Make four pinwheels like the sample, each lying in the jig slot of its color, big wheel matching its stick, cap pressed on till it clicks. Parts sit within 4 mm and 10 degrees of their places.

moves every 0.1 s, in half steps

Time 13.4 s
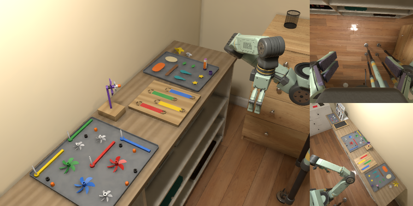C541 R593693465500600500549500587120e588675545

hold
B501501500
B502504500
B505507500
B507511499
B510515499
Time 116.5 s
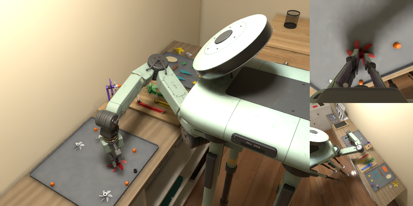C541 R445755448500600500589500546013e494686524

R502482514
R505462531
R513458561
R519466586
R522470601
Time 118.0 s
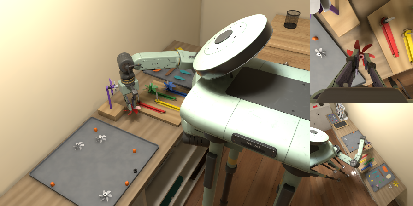C541 R461734520500600500589500546013e547690534

R523480608
R522484605
R521488602
R517498583
R511508556e506492496
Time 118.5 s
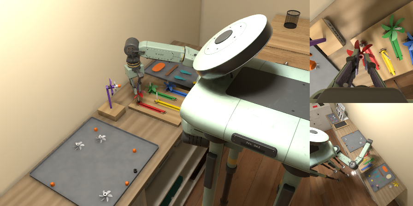C541 R466732545500600499589501546013e553691533

R506508529e507486494
hold
hold
hold
R498512499
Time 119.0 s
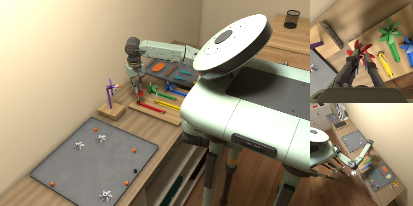C541 R467732548500600500589500546013e554690532

R498524499
R498530499
R498532499
R500538500
R500542500
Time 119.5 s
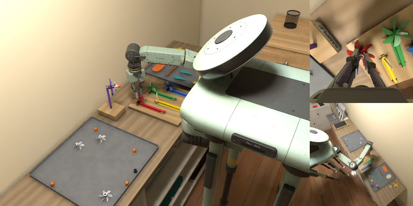C541 R466742548500600500589500546013e554694533

R500536500
R500524500
R500512500
hold
hold
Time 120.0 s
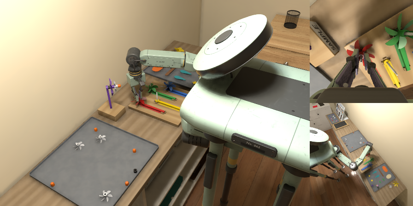C541 R466746548500600500589500546013e555696534

R500502500500500500515
hold
hold
hold
hold
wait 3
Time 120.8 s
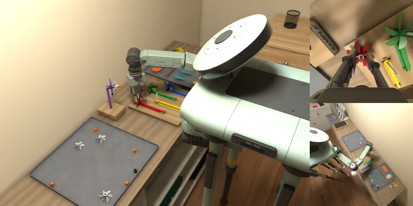C541 R466746548500600500589500546028e555697534

R500474500500498500500
R499448497
R499428484500496500500
R499426464500496500500
R502454435500496500500
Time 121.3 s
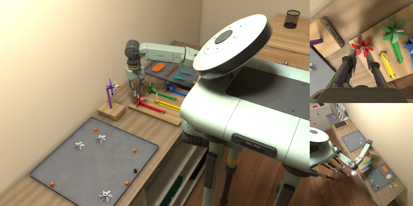C541 R466733544500600500588500548028e554690532

R500488410500496500500
R499510398498494499500
R498516395498494499500
R499518394498496499500e492488498
R501518394498496499500
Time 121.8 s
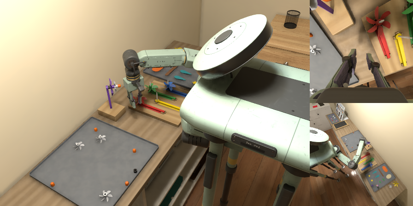C541 R466733518500600501585500552028e554687531

R501518394498494499500
R500518396
R497518397497496501500
R498518395497494501500
R500518396
